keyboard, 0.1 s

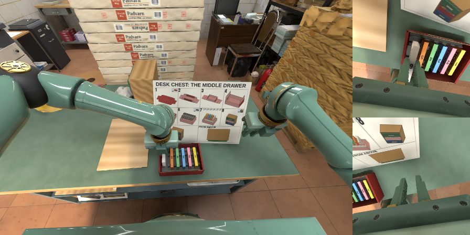R 279 424 273, -2 98 17, 100 1 1, 20. L -50 488 227, 0 100 -1, 100 0 3, 11. Base. Head -2 50. Camera 589, 0 77 64, 100 0 0

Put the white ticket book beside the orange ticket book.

L> d1 f7 i1 q1 x11
